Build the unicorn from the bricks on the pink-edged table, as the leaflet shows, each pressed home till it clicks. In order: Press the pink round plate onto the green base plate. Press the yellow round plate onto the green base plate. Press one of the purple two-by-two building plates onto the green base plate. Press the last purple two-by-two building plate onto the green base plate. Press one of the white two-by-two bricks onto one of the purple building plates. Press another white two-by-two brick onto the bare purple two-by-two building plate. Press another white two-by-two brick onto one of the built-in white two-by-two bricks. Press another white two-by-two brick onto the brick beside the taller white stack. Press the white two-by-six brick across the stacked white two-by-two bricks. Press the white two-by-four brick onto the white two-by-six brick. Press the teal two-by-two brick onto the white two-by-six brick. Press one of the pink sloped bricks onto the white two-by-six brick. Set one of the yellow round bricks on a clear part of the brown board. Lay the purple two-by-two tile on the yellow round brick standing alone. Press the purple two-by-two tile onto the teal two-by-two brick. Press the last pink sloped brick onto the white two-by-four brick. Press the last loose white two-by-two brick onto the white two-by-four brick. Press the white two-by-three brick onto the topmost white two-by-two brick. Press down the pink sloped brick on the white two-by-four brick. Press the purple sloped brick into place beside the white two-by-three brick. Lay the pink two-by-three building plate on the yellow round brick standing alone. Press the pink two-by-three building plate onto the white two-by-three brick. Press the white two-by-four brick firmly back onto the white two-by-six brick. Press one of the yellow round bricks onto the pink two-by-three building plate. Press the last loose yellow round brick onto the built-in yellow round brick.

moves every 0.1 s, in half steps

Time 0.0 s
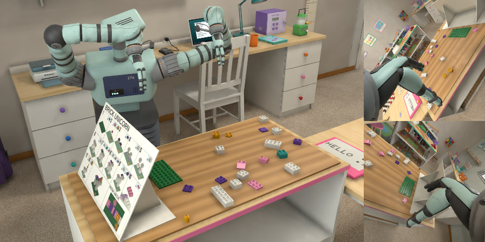C526 R456623587500600500521500402081t513490603i518589604m503589605e377576598 L535618638500600500479500598081t513510603i518411604m503410605e549622713

R497498503 L497496503
R497500500 L498498501
Re503496497 L497500500e500494503
Re503488497 Le501488510
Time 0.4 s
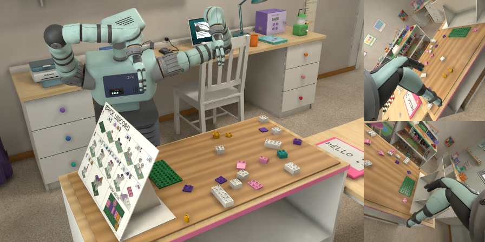C526 R456624586500600500521500402081t513490603i518589604m503589605e377575598 L535618637500600500479500598081t513510603i518411604m503410605e549622713

Re503482497 Le499482514
R498500504e506480498 Le499480517
Re506478498 Le499476517
R497500500e504478499 Le498474520
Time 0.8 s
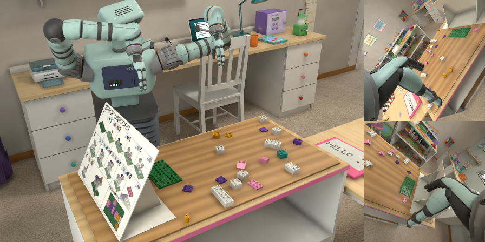C526 R456623587500600500521500402081t513490603i518589604m503589605e377570598 L535618638500600500479500598081t513510603i518411604m503410605e549618717

Re504478499 Le497474518
R496498501e504480499 L497496503e497476515
Re506482500 Le499480514
R497496503e506486500 Le499484508
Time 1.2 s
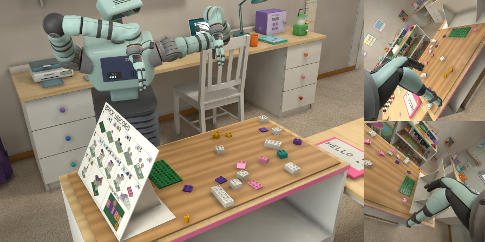C526 R456624587500600500521500402081t513490603i518589604m503589605e378565599 L535618638500600500479500598081t513510603i518411604m503410605e548612721

Re503492500 L498494501
hold
L497496500
hold
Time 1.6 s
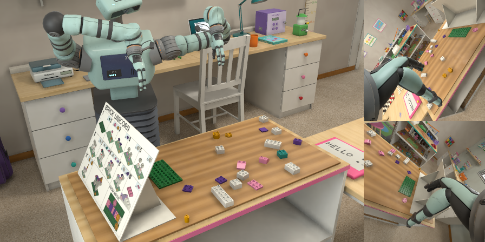C526 R456624587500600500521500402081t513490603i518589604m503589605e378564599 L535618638500600500479500598081t513510603i518411604m503410605e548611722

hold
hold
R497484503
R498474501
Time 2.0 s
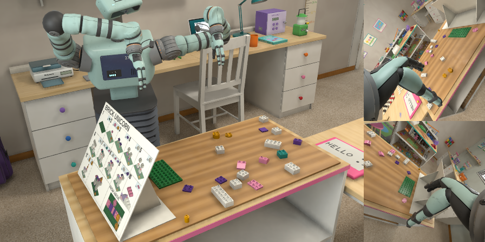C526 R456622587500600500521500402081t513490603i518589604m503589605e378564599 L535618638500600500479500598081t513510603i518411604m503410605e548611722

R498474501
R497478503
R497484503
hold
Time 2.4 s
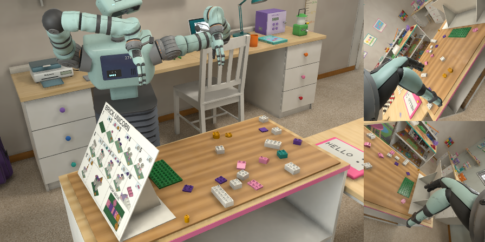C526 R456618587500600500521500402081t513490603i518589604m503589605e377562600 L535618638500600500479500598081t513510603i518411604m503410605e548611722

L497496503
hold
hold
hold
R497496503
R495494504
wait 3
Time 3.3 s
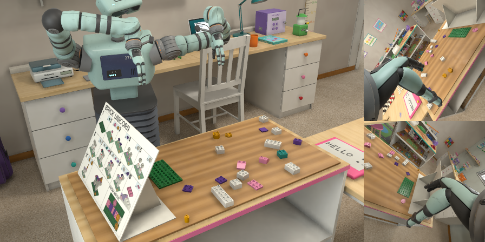C526 R456618587500600500521500402081t513490603i518589604m503589605e377562601 L535618638500600500479500598081t513510603i518411604m503410605e548611722

B503499499
B512496497
B526492494
B538488491
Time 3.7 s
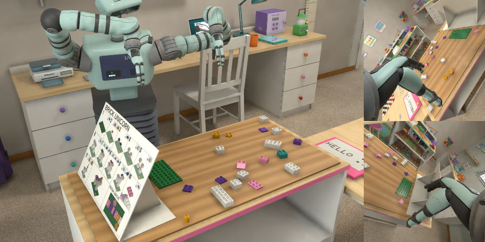C526 R454617583500600499520499402081t513490603i518589604m503589605e375562595 L534618633500600499480501598081t513510603i518411604m503410605e548611714

B548485489
B553483488
B553483488
B550484488
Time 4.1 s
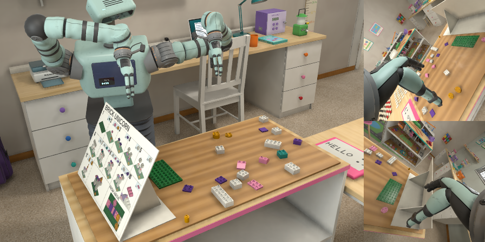C526 R448618555500600501516501401081t513490603i518589604m503589605e369562573 L529618602500600501484499599081t513510603i518411604m503410605e546611687

B542487490
B531490493
B517495496
R498494510
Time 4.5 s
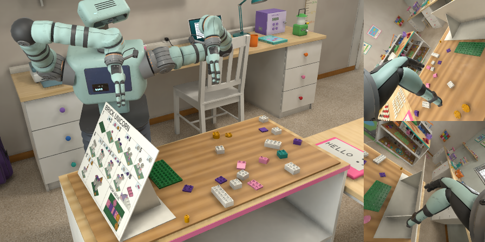C526 R443618540500600501514501401081t513490603i518589604m503589605e366561560 L525618585500600501486499599081t513510603i518411604m503410605e544612670

hold
hold
hold
hold
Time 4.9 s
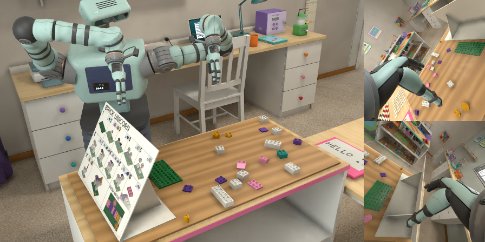C526 R443618542500600500514500401081t513490603i518589604m503589605e366562560 L526618588500600500486500599081t513510603i518411604m503410605e544611670

hold
hold
hold
hold
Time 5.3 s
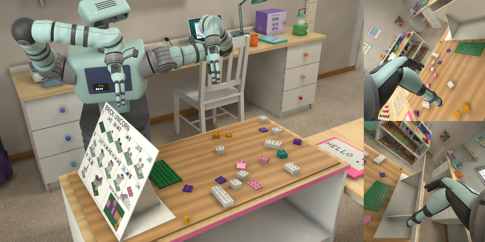C526 R443618541500600500514500401081t513490603i518589604m503589605e365562560 L526618587500600500486500599081t513510603i518411604m503410605e544611670

hold
R488488495
R474476488
R451466479
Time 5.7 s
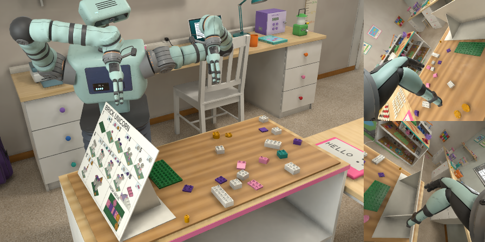C526 R441616540500600500514500401081t513490603i518589604m503589605e363561561 L526618586500600500486500599081t513510603i518411604m503410605e544611670

R427462470
R414470463497500500500
R410480458
R410490455
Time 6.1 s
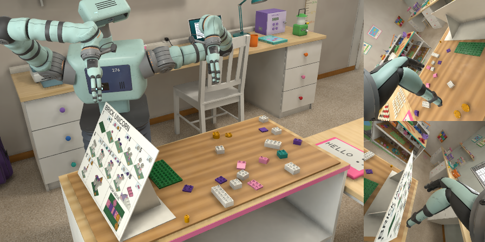C526 R424610532501600499514499401081t513490603i518589604m503589605e345561562 L526618587500600500486500599081t513510603i518411604m503410605e544611670

R410496455498500501500
R409502457
R410506458
R421514465
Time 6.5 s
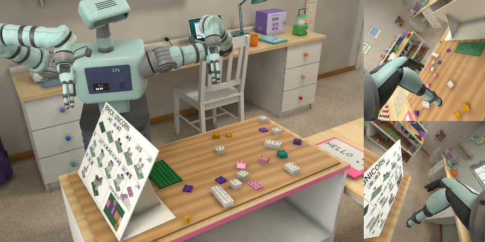C526 R404611521500600498515498401081t513490603i518589604m503589605e327566565 L526618587500600500486500599081t513510603i518411604m503410605e544611670

R434516472497502500500
R455514480
R474510488
R488504495
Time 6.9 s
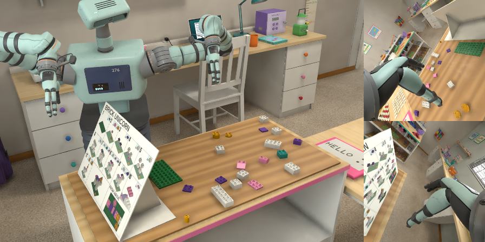C526 R394614516501600497514497401081t513490603i518589604m503589605e320570567 L526618587500600500486500599081t513510603i518411604m503410605e544611670

hold
hold
hold
Li499500500m500506500
Li498500500m500528495
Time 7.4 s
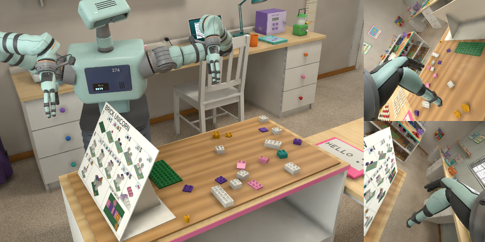C526 R393615516500600497514497401081t513490603i518589604m503589605e319571567 L526618587500600500486500599081t513510603i518411604m503412605e544611670

Li496500500m501547477
Li496500500m501543464
Lm503524467
Lm502508481
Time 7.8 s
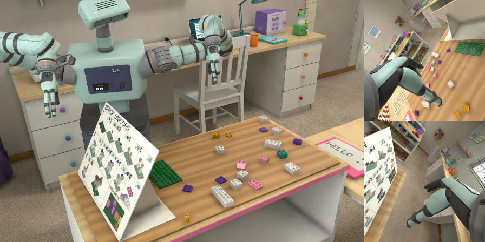C526 R393614516500600497514497401081t513490603i518589604m503589605e319571567 L526618587500600500486500599061t513510603i513412604m505462573e544611670

Lm500502493
Lm500501495
Lm500500496
Le506512485
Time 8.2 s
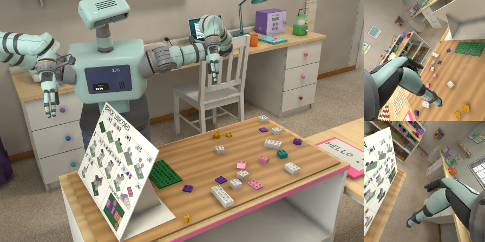C526 R393614516500600497514497401081t513490603i518589604m503589605e319571567 L526618587500600500486500599060t513511603i513412604m505464563e544611670

Le511528473
Le513536466
Le512534464
Le512530464
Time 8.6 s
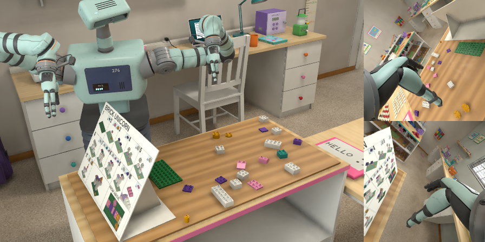C526 R393615516500600497514497401081t513490603i518589604m503589605e319571567 L526618587500600500486500599060t513511603i513412604m505464562e547619663

Le507526468
hold
hold
hold
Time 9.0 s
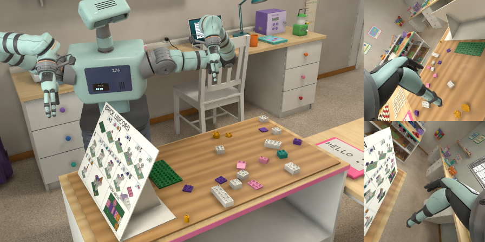C526 R393614516500600497514497401081t513490603i518589604m503589605e319571567 L526618587500600500486500599060t513511603i513412604m505464562e548622660

hold
L485506497500510500500t500496501i500505501
L472516492500520500500t500492500i500510497
L459526485500534500500t500489496i500512491
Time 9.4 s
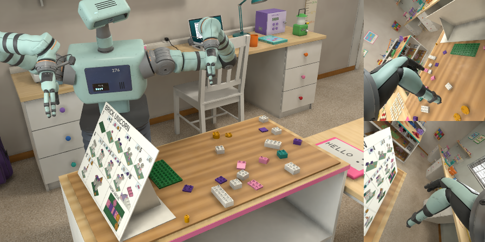C526 R393614516500600497514497401081t513490603i518589604m503589605e319571567 L522621585500600500496500600050t513505604i513422605m505464562e548623659

L448532481498548501500t500487490i500509489e503534466
L446534480498556501500t500488487i500509488e503542461
L448534481498558501500t500489490i500509494
L450532484498558501500t500498499i500502499
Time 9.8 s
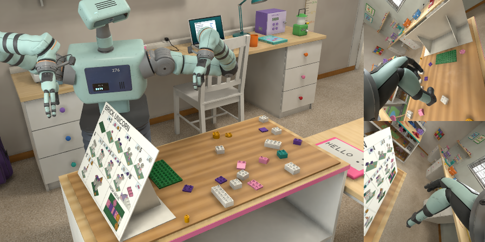C526 R393615516500600497514497401081t513490603i518589604m503589605e319571567 L511629580500600500537500593028t513489592i513434592m505464562e548631651

L453530485498558501500t500493499i501507497m500500498
L455528483498558501500t500498498i500502499m500499500
L455528483498558501500t500498497m500500501e499524452
L456530485498558501500t500499499m500500501e497526447
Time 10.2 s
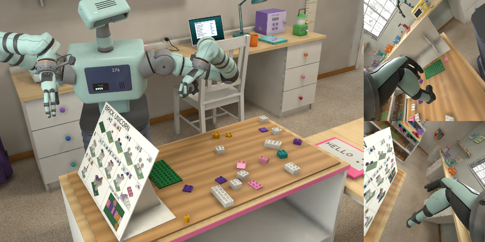C526 R393614516500600497514497401081t513490603i518589604m503589605e319570567 L501636576500600500574500568025t513487591i513436591m505463562e549635642

L456530485498558501500t500496499i501505499m500500499e496522446
L455532483498558501500t500499500i500499500m500501500e494520443
L453534485498558501500i500499500m500500501e490520438
L450538484498558501500m500500501e485526432
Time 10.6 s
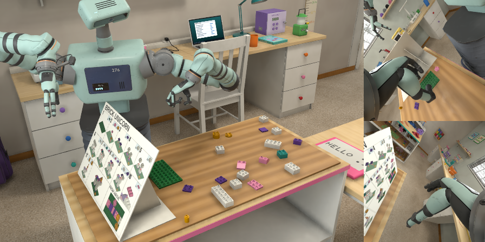C526 R393615516500600497514497401081t513490603i518589604m503589605e319570567 L491645573499600500596501529023t513485590i514436591m505464563e547639630

L446540480498556501500e479530426
L438548476498546501500e469540426
L431560474498534501500e459554430
L427564472498518501500e451564442
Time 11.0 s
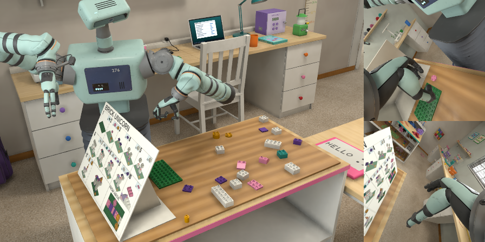C526 R393615516500600497514497401081t513490603i518589604m503589605e319571567 L477657567498600500600502497023t513485590i514436591m505463563e541648614

L426568474e443568454
L426568474e438570463
L427568472e434568472
L435562476e436560480
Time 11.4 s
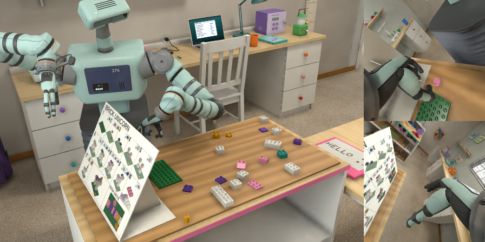C526 R393614516500600497514497401081t513490603i518589604m503589605e319571567 L461673560498600501600502496023t513485590i514436591m505463563e528662605

L448554481e444550489
L467540489e462536498
L485524494e476522502
L494510500
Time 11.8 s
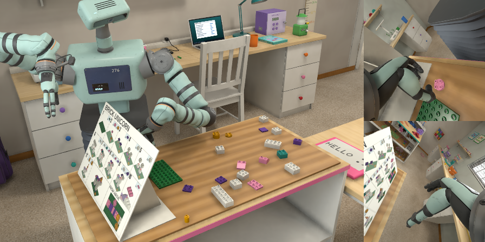C526 R393614516500600497514497401081t513490603i518589604m503589605e319571567 L455681558498600500600502496023t513485590i514436591m505463563e519670604

hold
hold
hold
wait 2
L500494503
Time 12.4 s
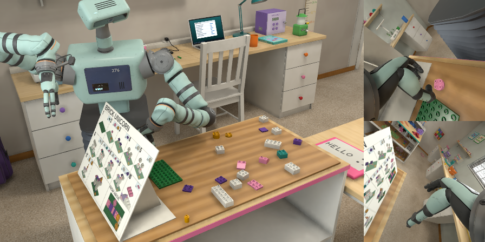C526 R393615516500600497514497401081t513490603i518589604m503589605e319571567 L455681558498600500600502497023t513485590i514436591m505463563e519670604

hold
hold
hold
Le513486494
Le538458489
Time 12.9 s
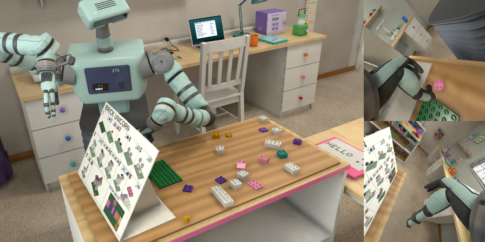C526 R393615516500600497514497401081t513490603i518589604m503589605e319571567 L455681558498600500600502497023t513485590i514436591m505463563e520669604

Le551436486
Le550428484
Le546424483
Le537424482
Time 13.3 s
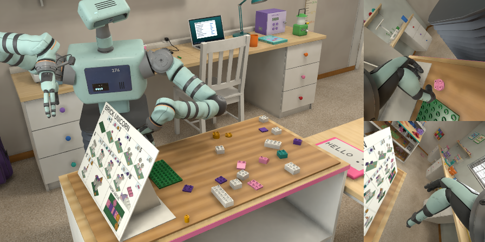C526 R393615516500600497514497401081t513490603i518589604m503589605e319571567 L455681558499600500600501497023t513486590i514436591m505463563e531654601

Le522450489
hold
hold
hold
